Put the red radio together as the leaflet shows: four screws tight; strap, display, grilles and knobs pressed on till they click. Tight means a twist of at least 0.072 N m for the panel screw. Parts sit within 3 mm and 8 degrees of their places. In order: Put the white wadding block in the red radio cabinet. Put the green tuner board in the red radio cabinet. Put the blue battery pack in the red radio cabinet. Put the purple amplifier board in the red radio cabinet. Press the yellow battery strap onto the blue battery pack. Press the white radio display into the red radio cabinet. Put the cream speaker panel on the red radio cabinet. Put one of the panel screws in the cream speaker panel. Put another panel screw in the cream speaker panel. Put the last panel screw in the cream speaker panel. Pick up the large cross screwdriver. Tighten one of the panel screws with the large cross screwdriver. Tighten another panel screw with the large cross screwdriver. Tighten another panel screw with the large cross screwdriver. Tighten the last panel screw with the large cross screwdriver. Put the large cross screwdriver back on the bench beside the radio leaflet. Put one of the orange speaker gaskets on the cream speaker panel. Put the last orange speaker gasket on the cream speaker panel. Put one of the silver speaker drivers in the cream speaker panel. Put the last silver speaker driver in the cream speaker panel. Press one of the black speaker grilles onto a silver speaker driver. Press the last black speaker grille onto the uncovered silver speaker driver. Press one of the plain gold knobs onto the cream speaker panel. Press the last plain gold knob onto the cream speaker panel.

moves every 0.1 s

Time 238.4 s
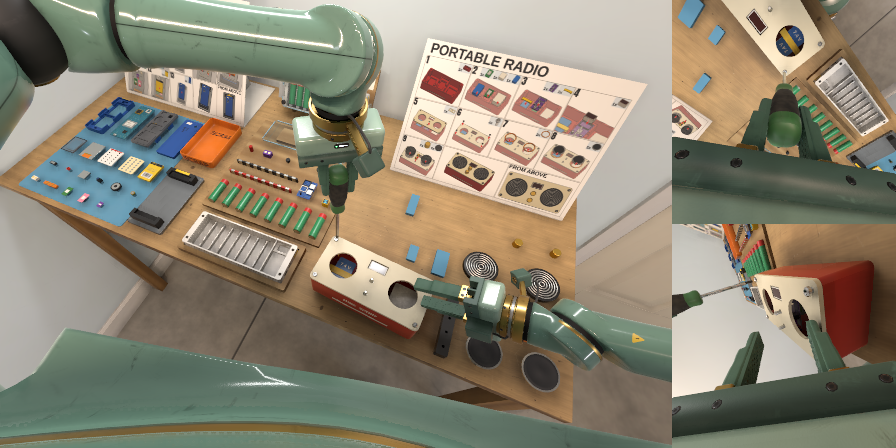C558 R538637299419543541538590480049e629569245 L502601332500600500404500473029e431536324

L500500500500447500500
L500500500500448500500
L499499500500447500500
L499499500500447500500
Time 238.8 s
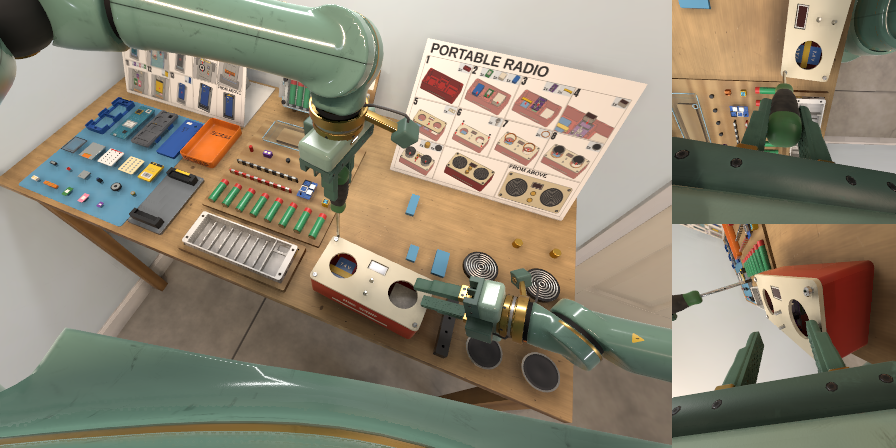C558 R538637299419543541538590480049e629569245 L501601332500600501453500412029e432530324

L500500500500447500500
L500500500500448499500
L500499500500448499500
L500499500500448500500e507481497
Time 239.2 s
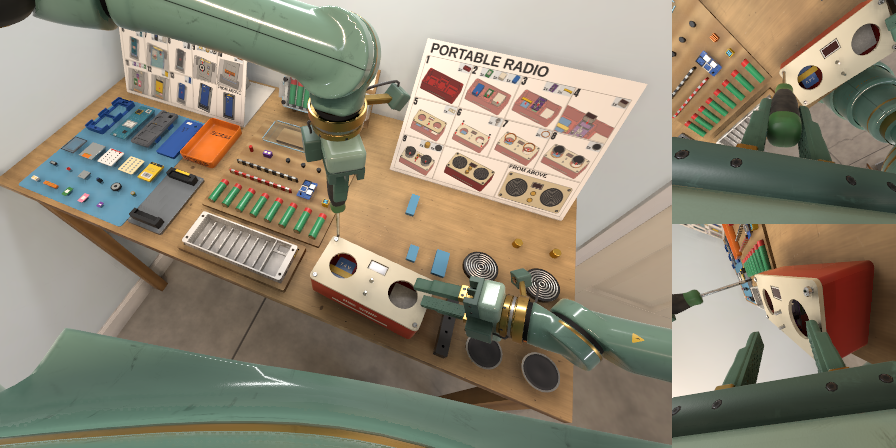C558 R538637299419543541538590480049e629569245 L502602331500600501531501405029e434523323

L500499500500447500500
L500499500500447500500
L499500500500448500500
L499500501500448500500
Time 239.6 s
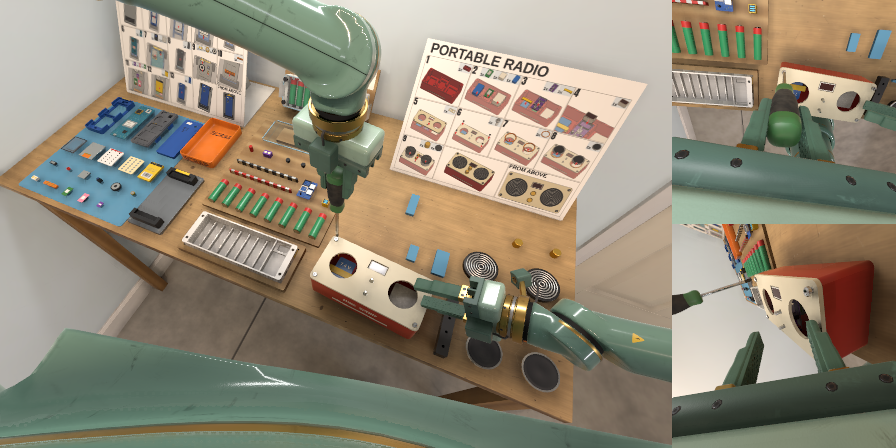C558 R538637299419543541538590480049e629569245 L502601331500600501590501457029e438515321

L499499501500448499500
L500499500500448499500
L500500500500448500500e509489496
L500500500500451500500
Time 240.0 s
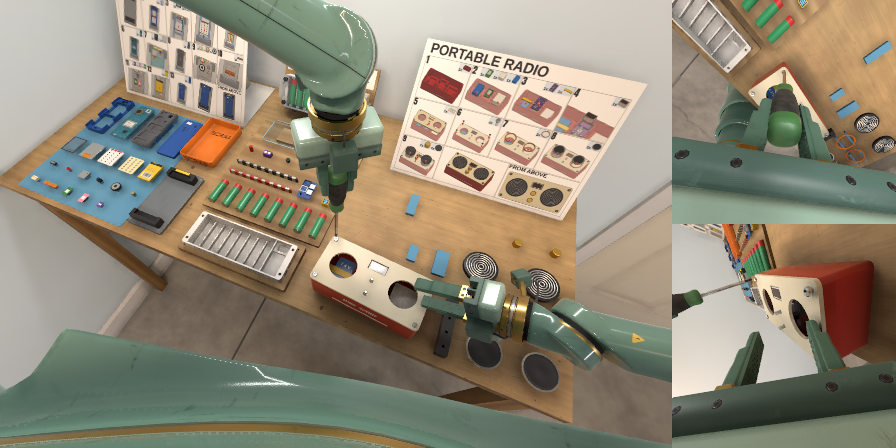C558 R538637299419543541538590480049e629568245 L502601331500600500594500535029e442509319

L499499500500470500500
L500499500500490500500
hold
hold
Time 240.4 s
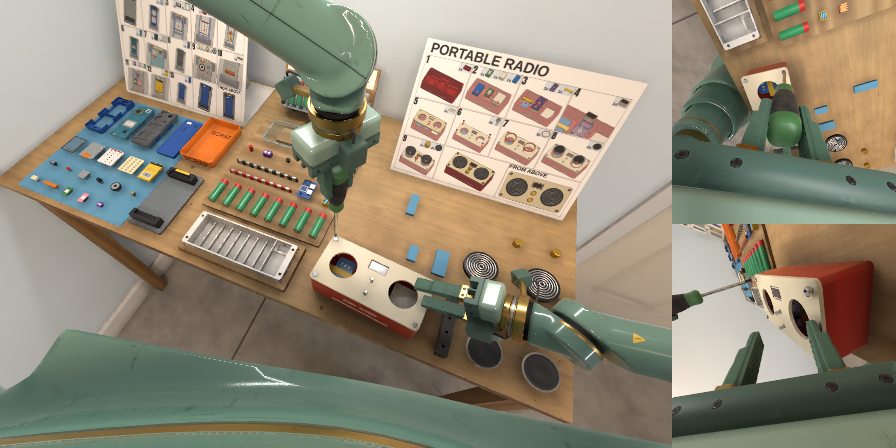C558 R538637299419543541538590480049e630568245 L502601332500600500581500559029e443507318

L500500498500500500500
L501502497
L501505498
L500508499
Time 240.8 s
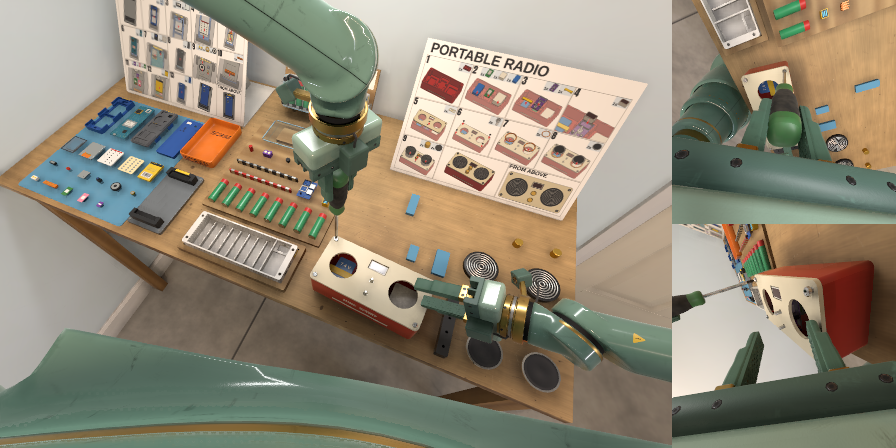C558 R538637299419543541538590480049e630568245 L502602331500600500581500559029e444507319

L499505501
L498503502500501500500
L498503502500508500500
L499503502500518501500
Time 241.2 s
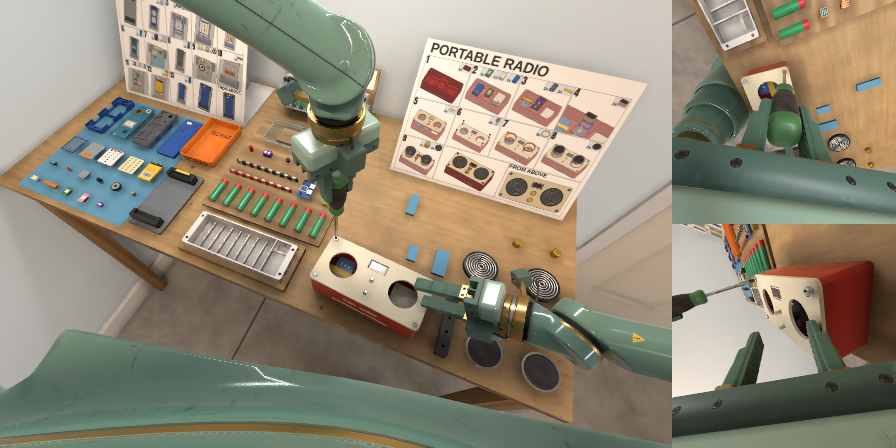C558 R538637299419543541538590480049e630569245 L502603331501600500584499555029e443508319

L499503501501534501500
L499503501501547500500
L499503501500553500500
L500503502500554500500
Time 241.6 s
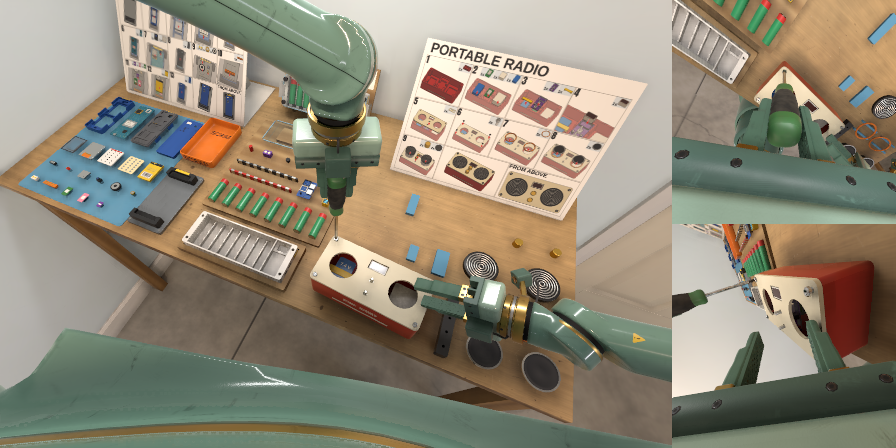C558 R538637299419543541538590480049e630568245 L501603331500600500600500495029e439514321

L500503501500555500500
L500503501501555500500
L501503501501555499500
L501503501500554499500
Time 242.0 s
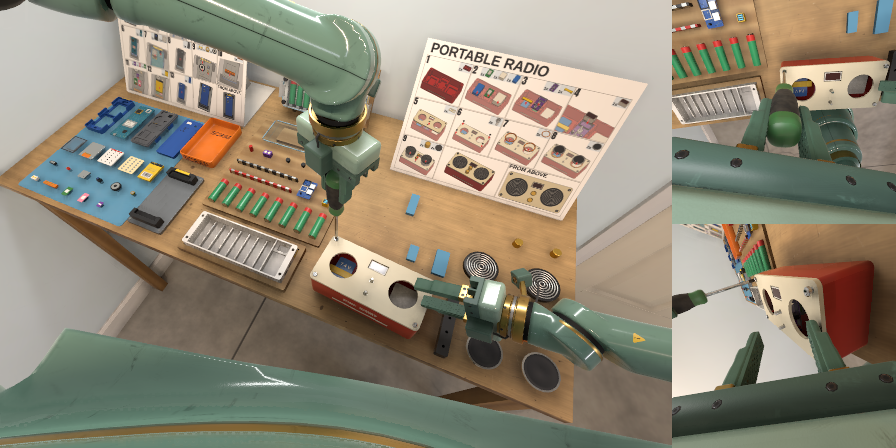C558 R538637299419543541538590480049e630568245 L501603331499600500564501423029e436522323

L501503501500554499500
L501503501500554499500
L501503501500555499500
L501503500500555498500
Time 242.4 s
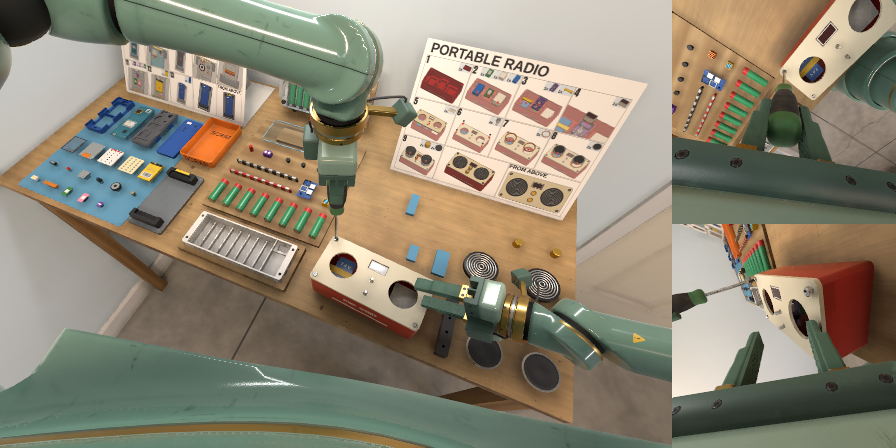C558 R538637299419543541538590480049e630568245 L501603332499600500487500401029e434529324

L501503500500555498500
L502502500500555499500
L502502500499554499500
L502502500499552499500
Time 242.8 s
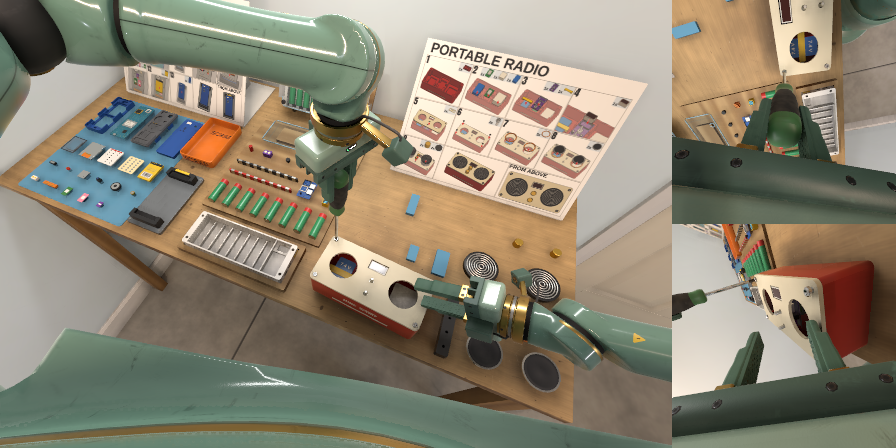C558 R538637299419543541538590480049e630568245 L501603332498600501418499442029e432535324

L501502499499540498500
L501502499499526498500
L501502499499513498500
hold
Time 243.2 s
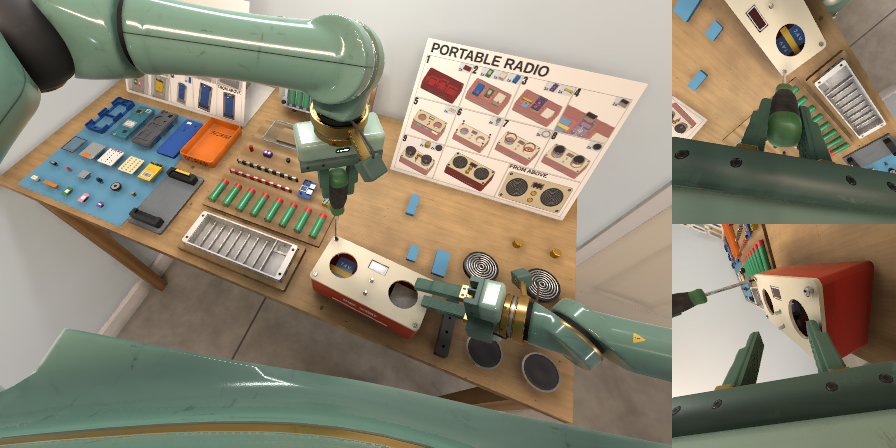C558 R538637299419543541538590480049e630568245 L501603332499600501402499480029e431539324

hold
L501502499500497499500
L501501499500492499500
L501495500
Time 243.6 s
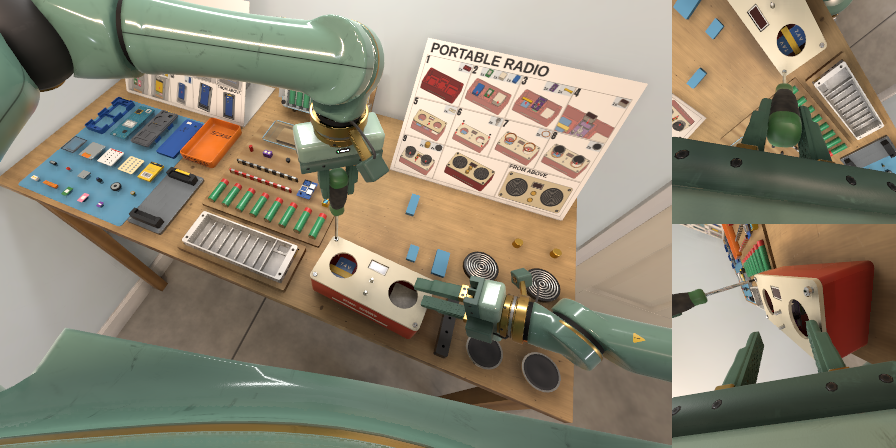C558 R538637299419543541538590480049e630568245 L501603332499600501403499474029e431538324

L502487499499497499500
L508480496499497499500
L516479492500494500500
L528488486500489500500
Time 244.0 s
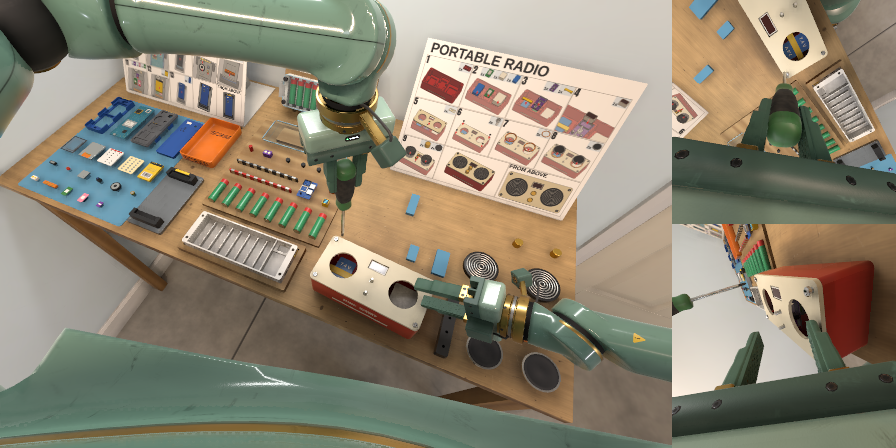C558 R538637299419543541538590480049e630568245 L505596330500600500405500468029e434533324

L538496480500485500500
L543499477500483500500
L544500478500482500500
L544500477500482500500
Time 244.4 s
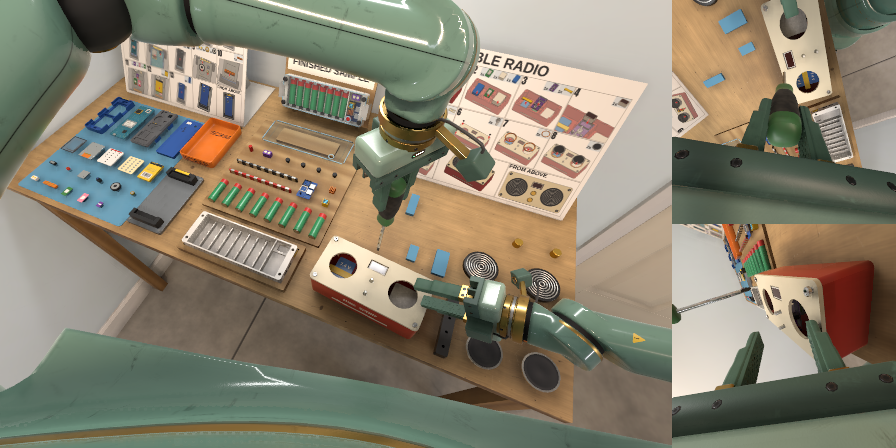C558 R538637299419543541538590480049e629568245 L523595320499600500416499445029e453529323

L543500477501483500500
L544500477501483499500
L542501479500483499500
L530509485500488499500
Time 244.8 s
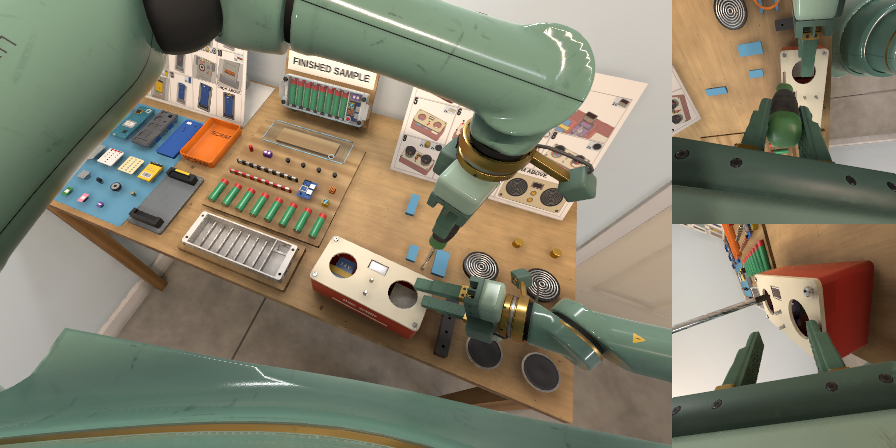C558 R538637299419543541538590480049e629568245 L542596310499600500433499425029e473527317

L517516491500493499500
R500503500 L507512496
hold
hold
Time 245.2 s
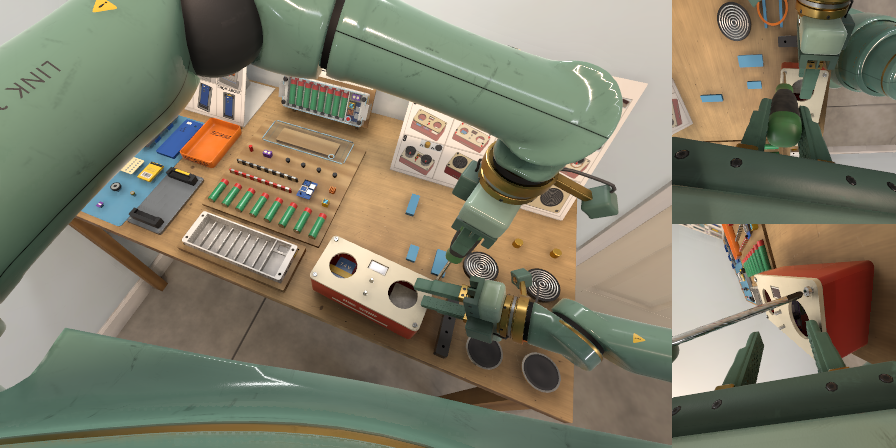C558 R538637299419543541538590480049e629568245 L547600308499600500438500421029e478530315

hold
L497500502
L495501503
L496501502
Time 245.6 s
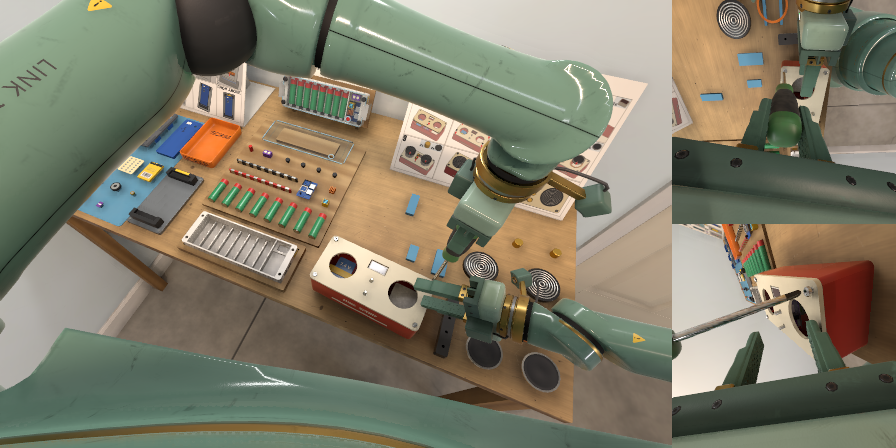C558 R538637299419543541538590480049e630568245 L546601309500600500438500421029e476530316

L499502500
L500506500
L500508500500501501500
L500506500500508500500
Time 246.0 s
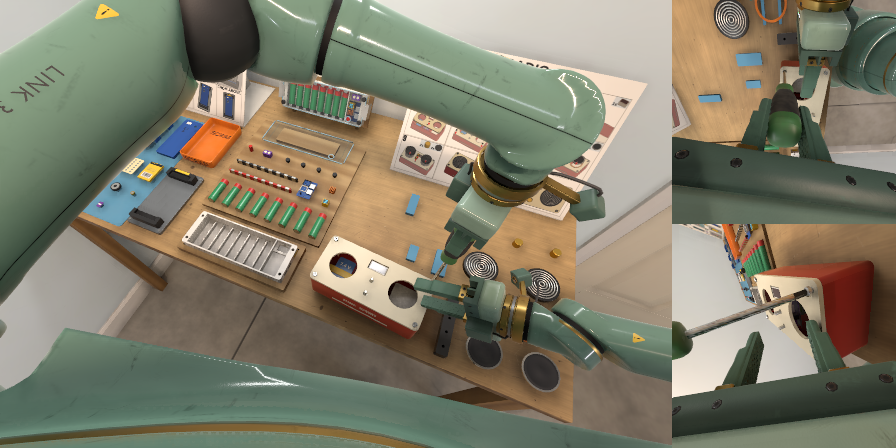C558 R538637299420543541538590480049e630568245 L546603308499600500437499423029e477531316

L500504501500517500500
L500504501500532500500
L501503501500544500500
L501503501500550500500
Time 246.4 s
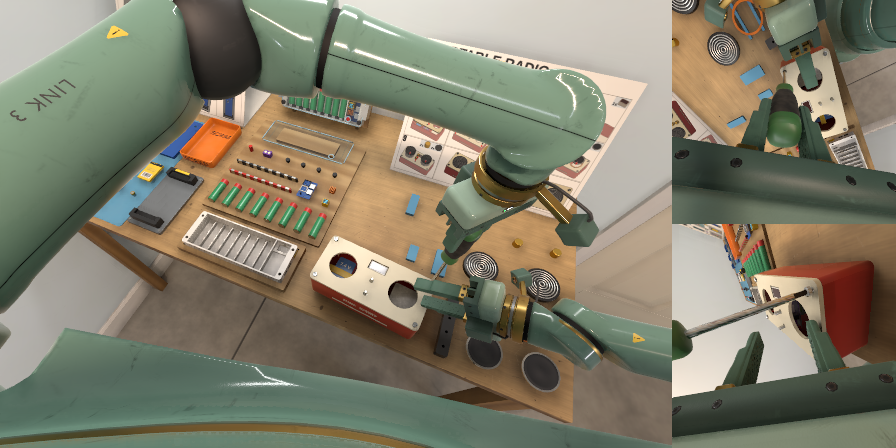C558 R538637299420543541538590480049e630568245 L546603309499600500406499465029e476536317

L501503501500551500500
L501503501500551500500
L501503500500550500500
L501503500500550500500
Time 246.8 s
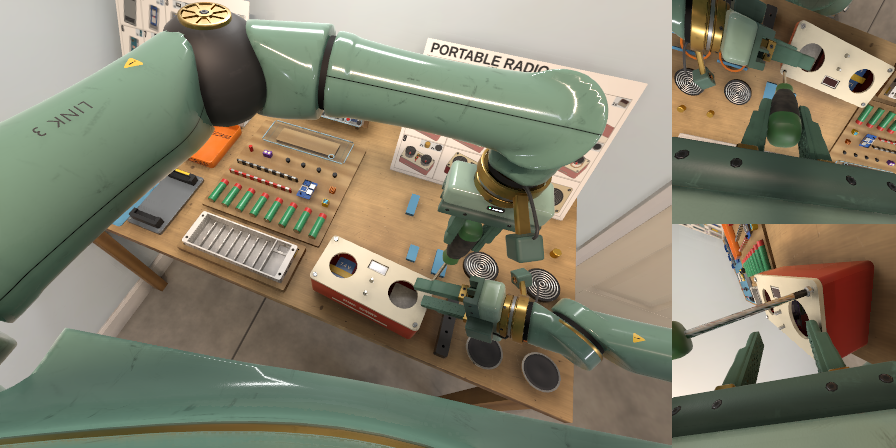C558 R538637299420543541538590480049e630568245 L546603308499600500408499540029e476543316

L501503500500551500500
L500503500500551500500
L500503500500550500500
L500503500500551500500
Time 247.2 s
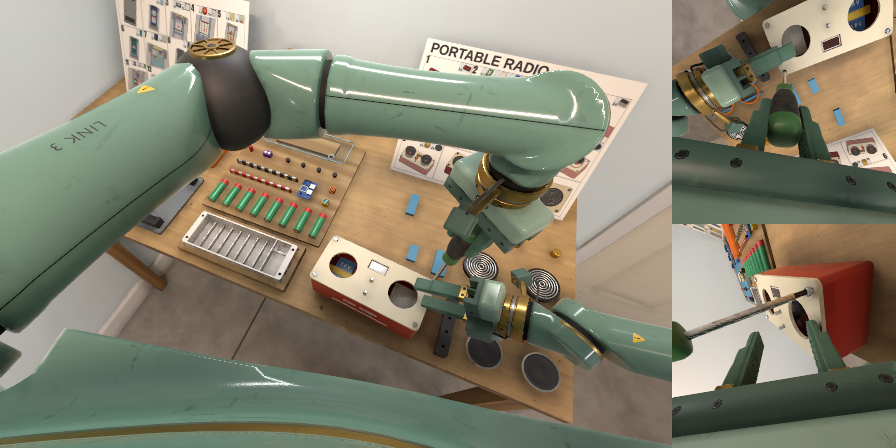C558 R538637299420543541538590480049e630568245 L547603308499600500462499592029e476549316

L500502500500547500500
L500497501500530500500
L500492501500507500500
L500493501501480499500
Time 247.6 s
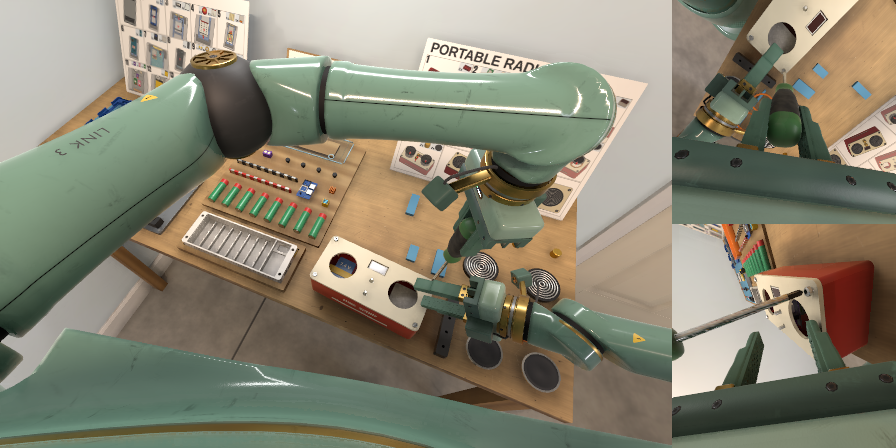C558 R538637299419543541538590480049e629568245 L546601308499600501490499599029e476551315

L500497500501458499500
L499500500500450500500
L499500500500448500500
L500499500500447500500
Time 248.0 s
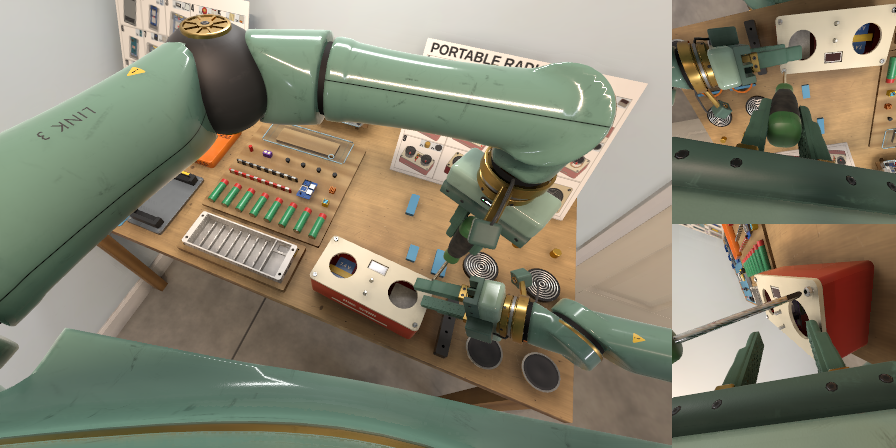C558 R538637299419543541538590480049e629568245 L546601308499600501424499565029e476545316

L500499499500448499500
L499500500500448499500
L499500500500447500500
L499500500500447500500
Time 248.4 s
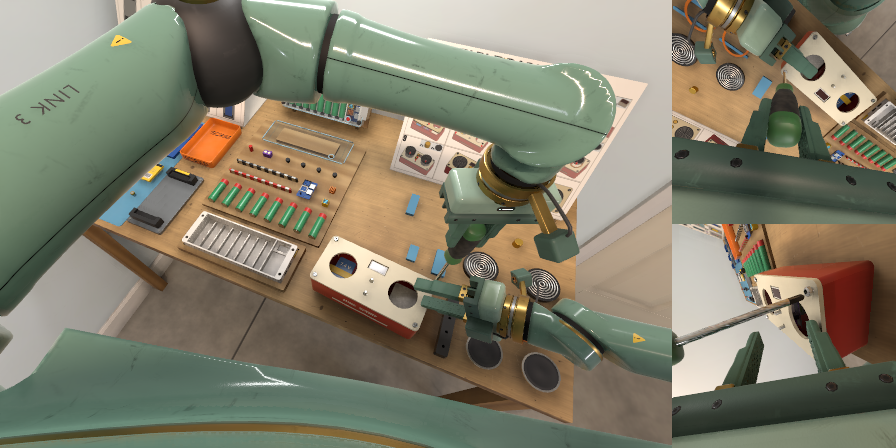C558 R538637299419543541538590480049e630568245 L546601308499600501400499490029e476538317

L499499500501448500500
L499499500500448500500
L499500500500448500500e504479496
L499500501500447500500
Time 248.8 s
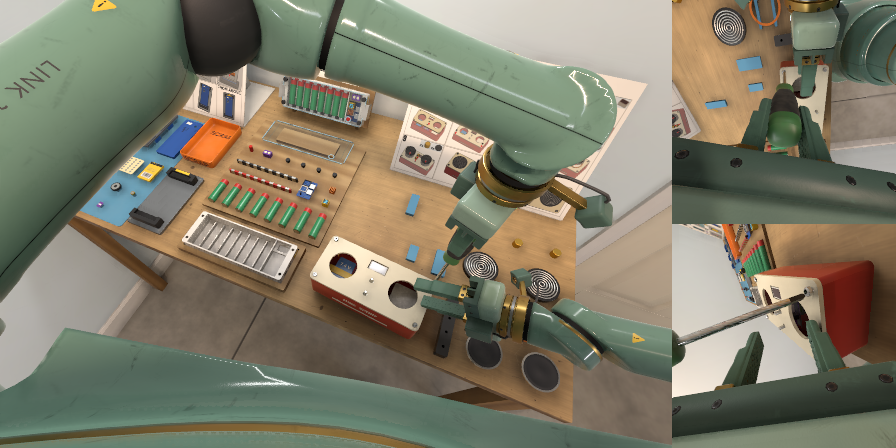C558 R538637299419543541538590480049e629569245 L546601308499600501438500422029e477530315

L499499501501447500500
L499499500501447500500
L499500500500448500500
L499500500500448499500
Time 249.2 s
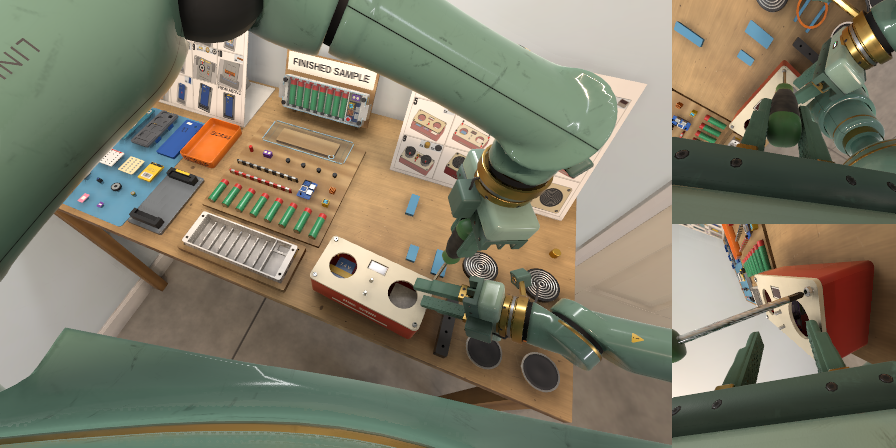C558 R538637299419543541538590480049e629569245 L546601308499600500514501401029e480522313

L500499500501447499500e503490496
L500499500501448500500e502497498
L500500500500448500500e499500500
L499500500500448499500e499498500
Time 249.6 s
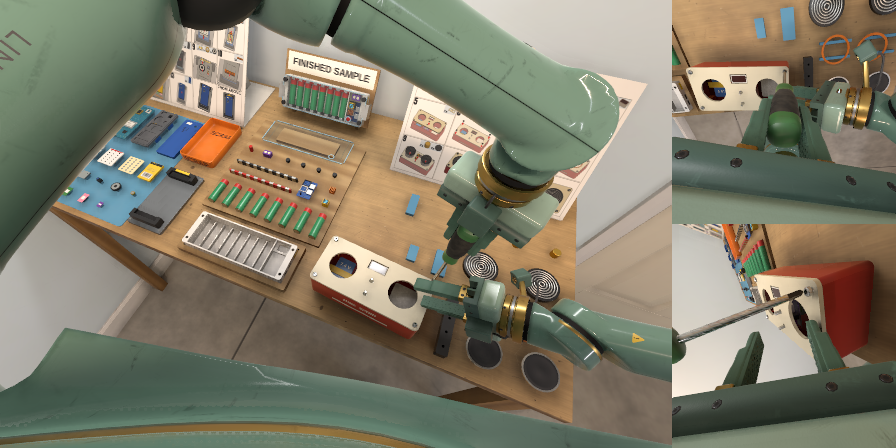C558 R538637299419543541538590480049e629568245 L546601307499600500580501440029e480519312

L499499500501448499500e498497500
L500499500501447500500e499502501
L500499500500451500500e501501500
L500500500500470499500
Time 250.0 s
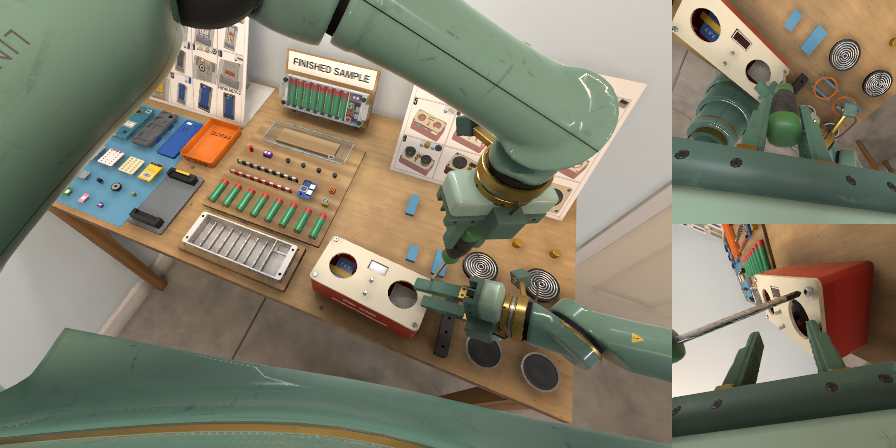C558 R538637299419543541538590480049e629568245 L546601307499600500599501510029e480519312

hold
L500499501500498500500
hold
hold
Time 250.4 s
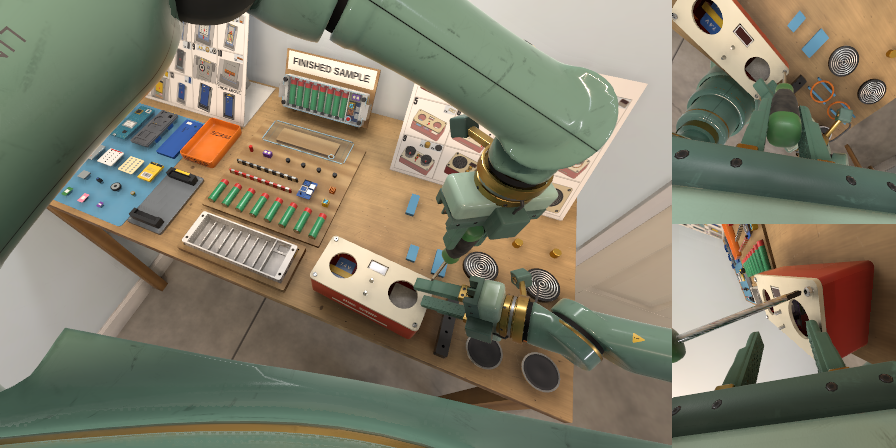C558 R538637299419543541538590480049e629568245 L546601307499600500599501514029e480518312

L499500498
L500502497
L500505499
L500508500
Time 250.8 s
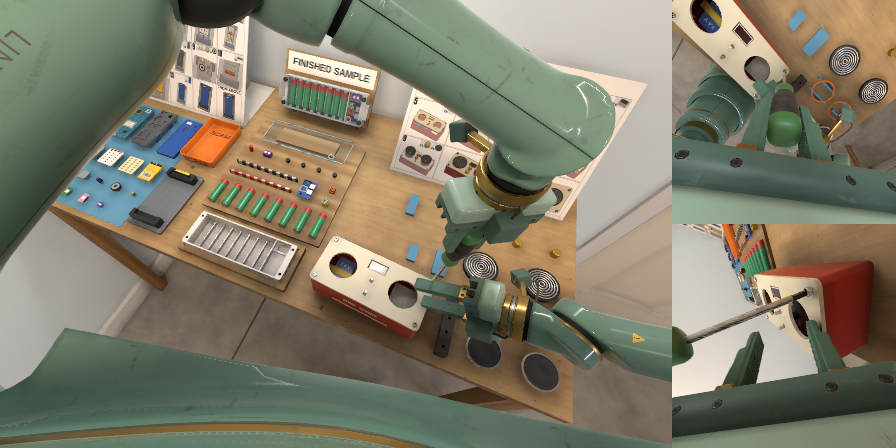C558 R538637299419543541538590480049e629568245 L546602307500600501599500514029e481519312

L499506501
L499504502500504501500
L499504502500522501500
L499504502500541501500
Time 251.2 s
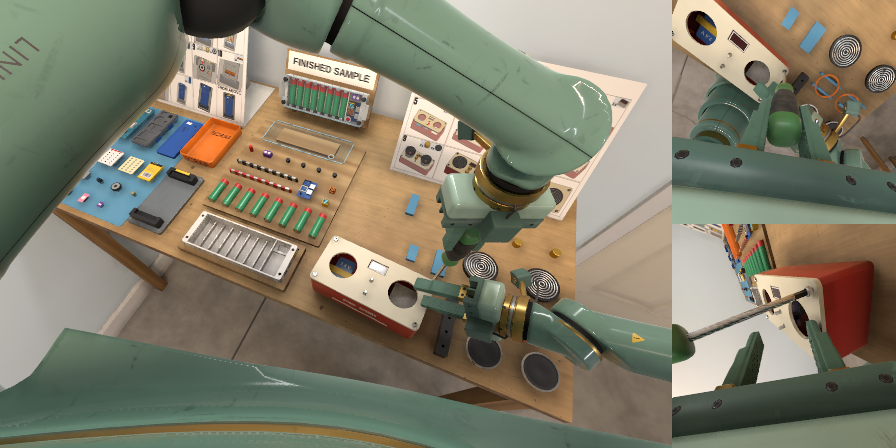C558 R538637299420543541538590480049e629569245 L546603307499600500600501491029e480521312

L499504502500550500500
L500504502500551500500
L501504501500552500500
L501504501500552500500
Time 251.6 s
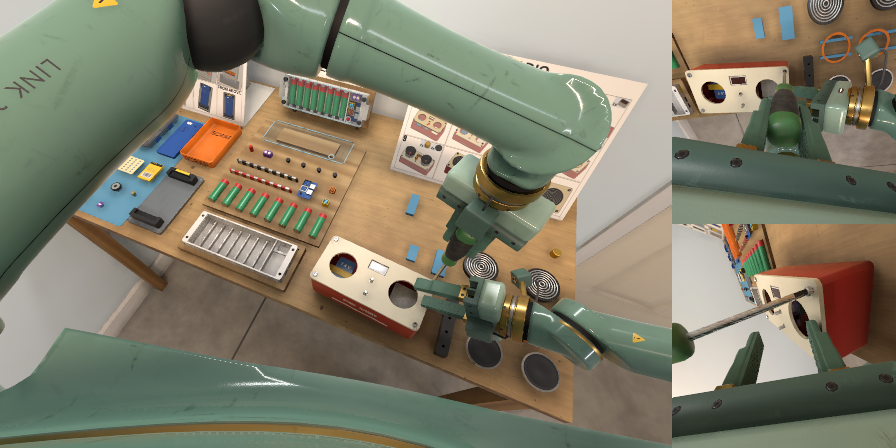C558 R538637299420543541538590480049e630568245 L546603308498600500565501424029e478528315

L501504501500552499500
L501504501499551499500
L502504501499552499500
L502503500499552499500
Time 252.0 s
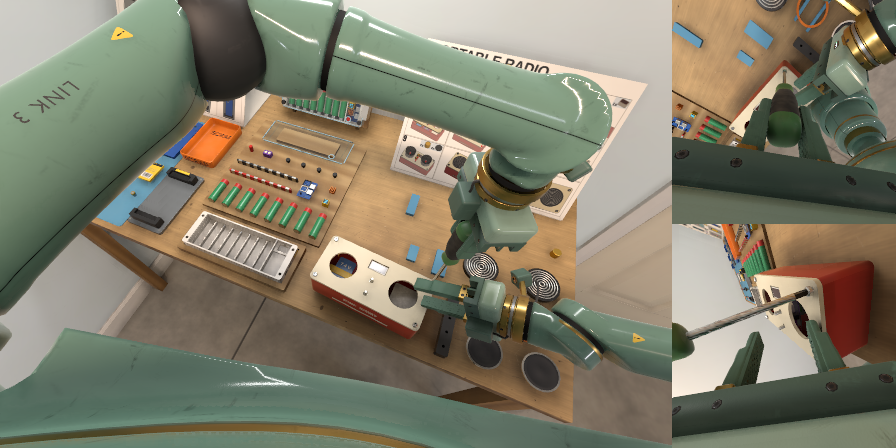C558 R538637299420543541538590480049e630568245 L546603308498600501492501400029e477536316

L501503500499551499500
L501503499499551499500
L501503499499552499500
L502503499498552499500
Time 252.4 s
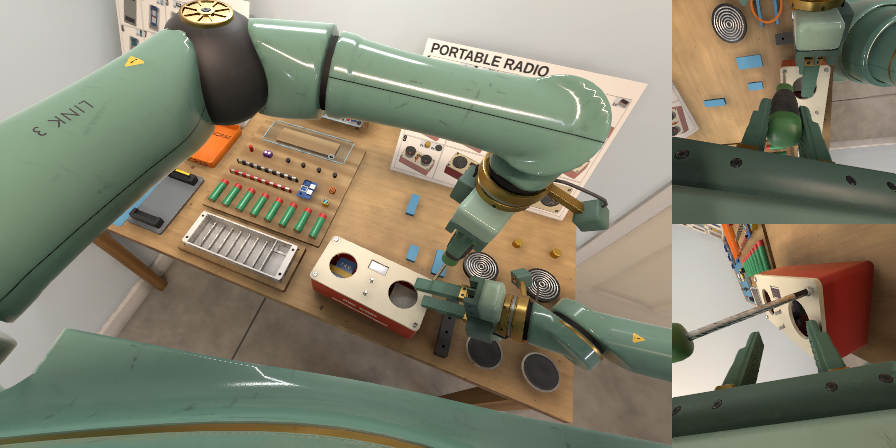C558 R538637299420543541538590480049e630568245 L546603308498600502425499434029e476542316

L501503499498552499500
L501503498498552499500
L501503498498551499500e499523497
L501503498498552500500
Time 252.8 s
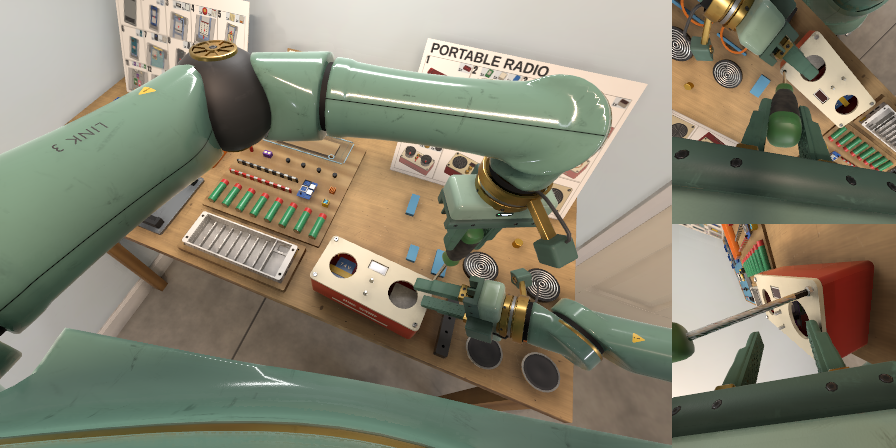C558 R538637299420543541538590480049e630568245 L546603308498600502400498506029e476549316

L501503498498552500500
L500502499498551499500
L500502499498552500500
L500502499498552500500
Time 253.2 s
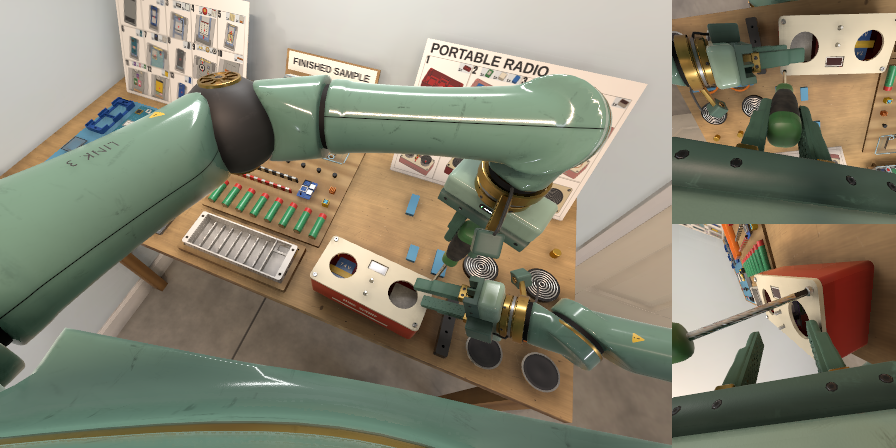C558 R538637299420543541538590480049e630568245 L546604308499600502433498575029e476556314

L500502499499552500500e500519494
L500501499499548500500
L500496499499530500500
L500492499499507500500
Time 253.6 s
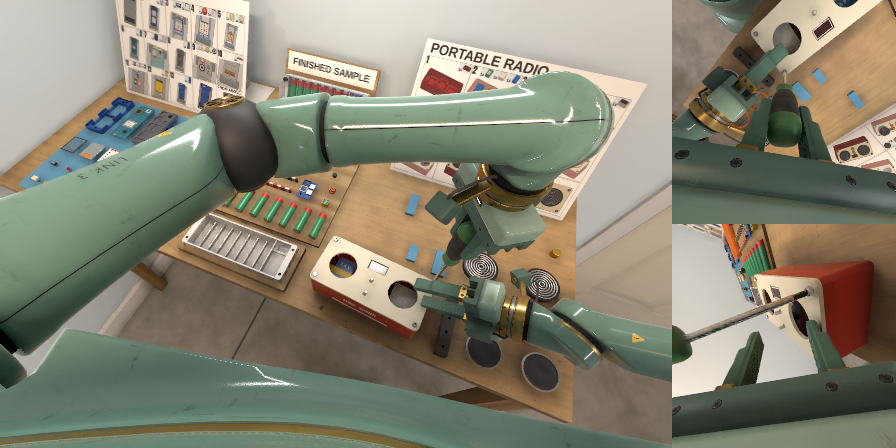C558 R538637299419543541538590480049e629569245 L546603307499600501482499598029e476561312

L499493500499480500500
L499497501500458500500
L500499501500449499500
L500499500500448499500
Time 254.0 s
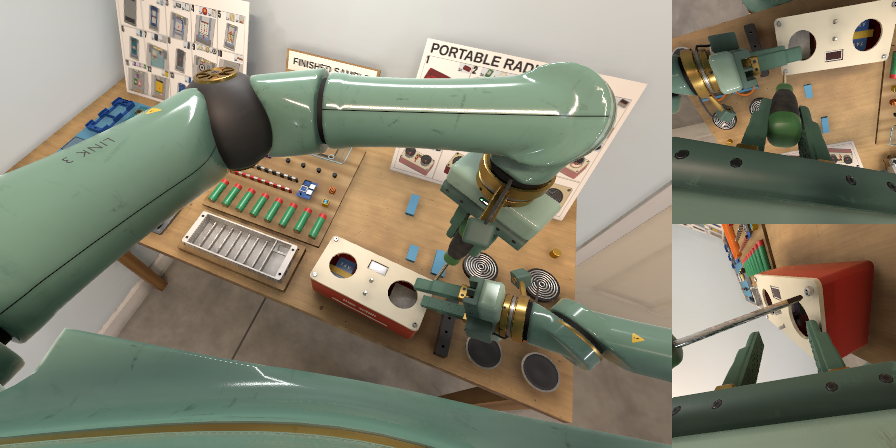C558 R538637299419543541538590480049e629569245 L546601307500600500428499569029e475555315

L499500500500448500500e501488503
L499500500500448500500
L500500500500448500500
L499499501500448500500
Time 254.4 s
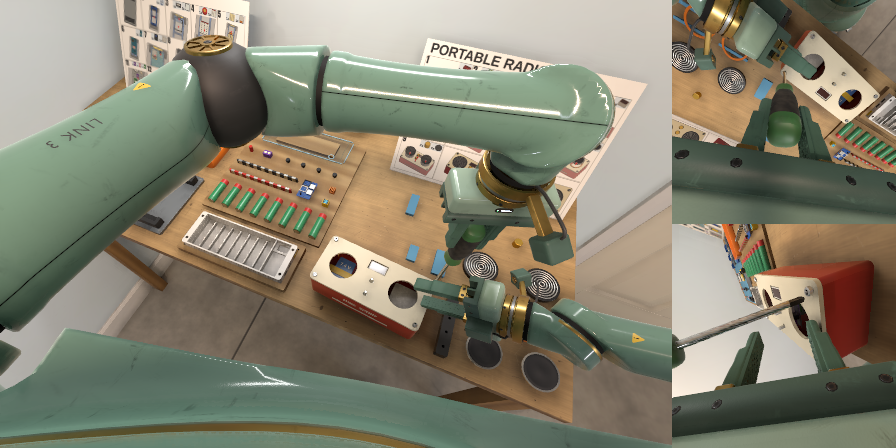C558 R538637299419543541538590480049e629569245 L546601307499600500400499497029e475549316

L499499501500448500500
L499500501501447500500
L500500500500447500500
L500499500500448500500
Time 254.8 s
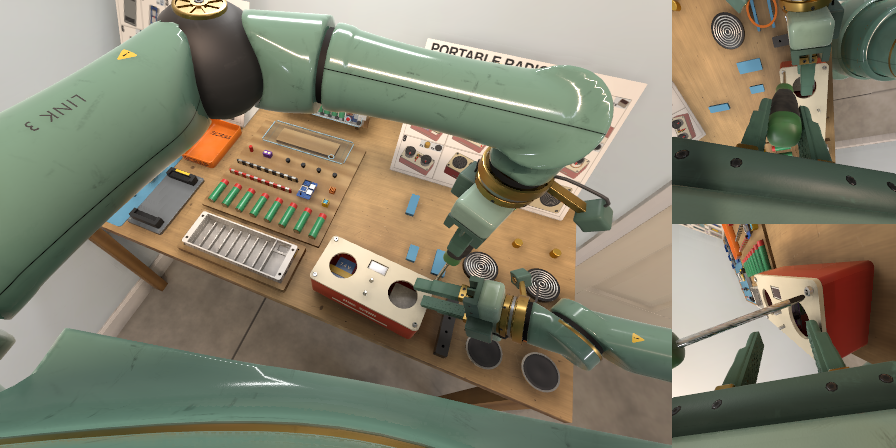C558 R538637299419543541538590480049e629569245 L546601307499600500433500426029e475541317

L499499500500448500500
L499500500500448500500
L500500500500448500500
L500500500501447499500
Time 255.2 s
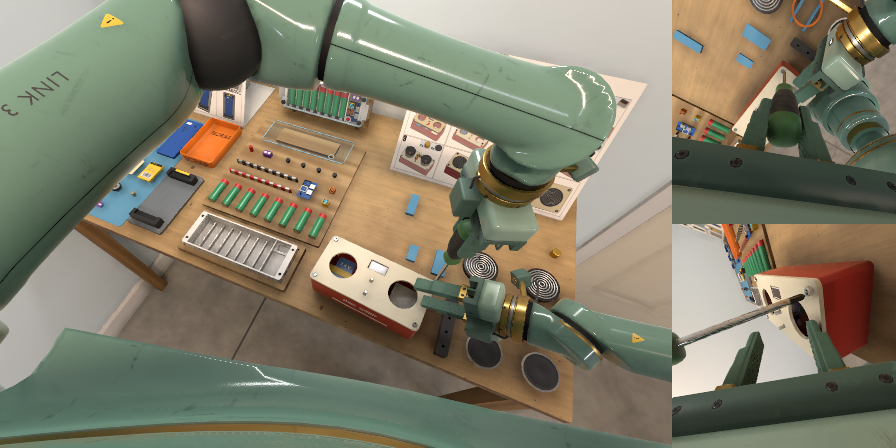C558 R538637299419543541538590480049e629569245 L546601307499600500507501400029e477533316

L499500501501447499500
L499499501500448500500
L499499500500448500500
L499500500500448500500
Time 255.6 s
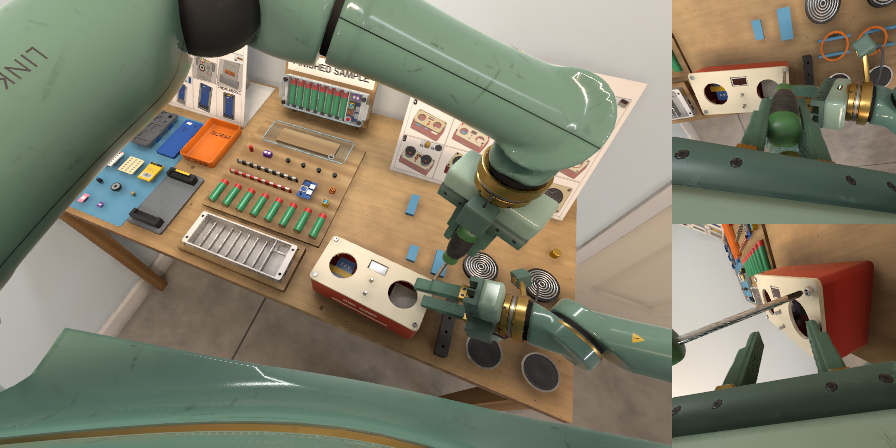C558 R538637299419543541538590480049e629569245 L546601307499600501577501436029e478525314

L499500501500448500500
L499499501501448500500
L500499500501448499500e503490496
L500500500501451499500
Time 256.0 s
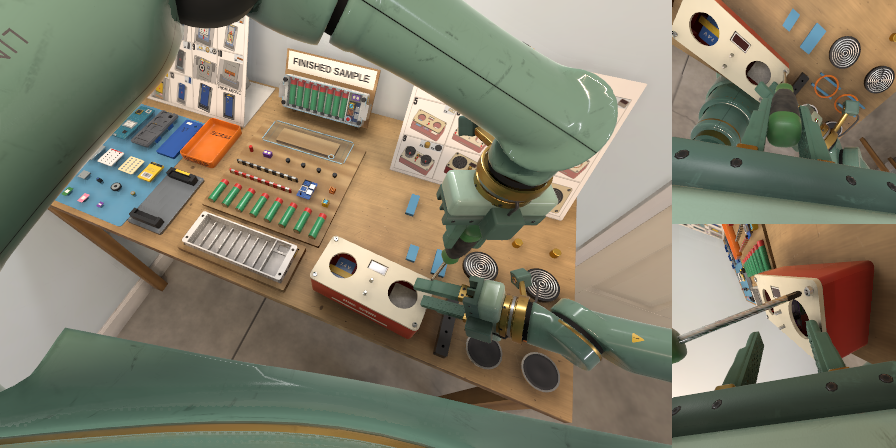C558 R538637299419543541538590480049e629569245 L546601307499600501599501510029e480519312

L499500501500470500500
L499499501500490500500
hold
hold
